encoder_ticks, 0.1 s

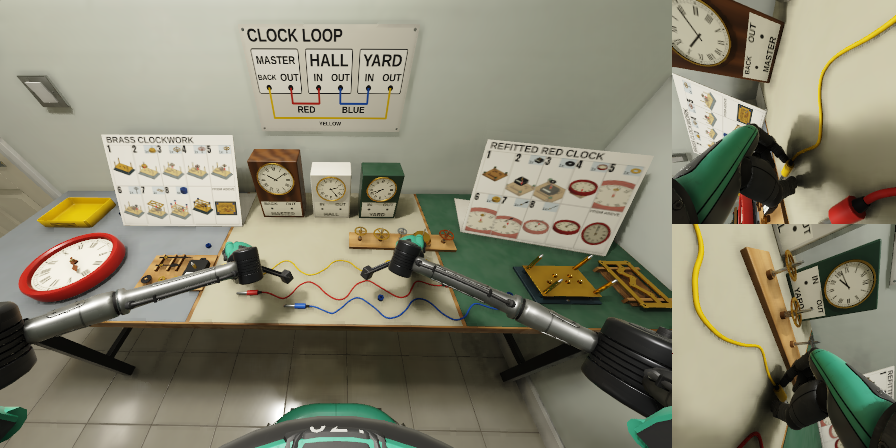R joints 38 40 -65 100 0 -83 44, 495 -235 836, 3 -56 -83, 100 6 0, 11, tips 15 28 124, 15 65 125, 6 43 74, -10 40 66, -22 39 60. L joints 47 50 -78 103 6 -86 56, 470 293 836, -4 60 -80, -100 -6 0, 12, tips 15 -28 124, 15 -66 126, 6 -44 74, -10 -40 66, -22 -39 60. Torso joints 330. Base. Head 0 42. Camera 103 0 1389, 71 0 -71, 0 -100 0
2482,2504,1310,3186,2046,1104,2552,11,15,28,124,15,65,125,6,43,74,-10,40,66,-22,39,60,2588,2613,1155,3225,2119,1073,2682,12,15,-28,124,15,-66,126,6,-44,74,-10,-40,66,-22,-39,60,330,0,0,2048,2048,2528

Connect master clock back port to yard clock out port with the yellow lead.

2481,2505,1310,3186,2045,1104,2553,11,15,30,124,15,64,125,6,43,74,-10,40,66,-22,39,60,2588,2612,1155,3224,2120,1075,2682,11,15,-29,125,15,-64,126,6,-44,74,-10,-40,66,-21,-39,60,330,0,0,2048,2048,2528
